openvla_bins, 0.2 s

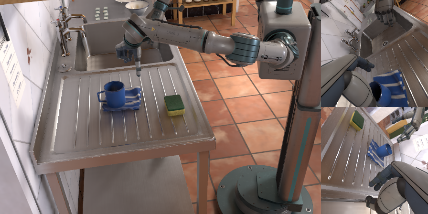R -38 -302 1599, -23 67 70, -35 62 -70, 20, tips 15 30 122, 24 65 123, 6 65 123, -9 31 78, -18 32 70. L -103 -154 1328, 1 82 57, 41 52 -75, 93, tips 15 10 122, 23 -104 119, 7 -105 123, -9 -32 79, -18 -32 70. Camera 1720, -5 -81 -59

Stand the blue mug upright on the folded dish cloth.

128 128 128 128 128 128 55 128 128 128 128 128 128 128 128 128 128 128 128 128 128 128 147 121 119 128 128 128 255 128 128 128 128 128 128 128 128 128 128 128 128 128 128 128
